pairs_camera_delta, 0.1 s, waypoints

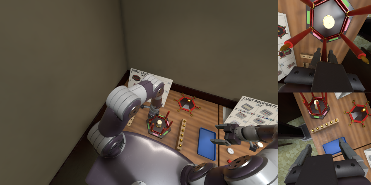R 459 248 663, -33 34 88, 57 -67 47, 92. L 97 194 921, -8 55 83, -39 75 -53, 28. Base. Camera 1817, 0 -58 -81

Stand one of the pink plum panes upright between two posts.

R: position x=+0 y=+0 z=+1 rotation rx=-0.2 ry=+0.1 rz=-0.1 | L: position x=-1 y=-25 z=-34 rotation rx=+0.0 ry=+0.3 rz=-0.5 | base forward=+0 left=+0 turn_left=+0.0
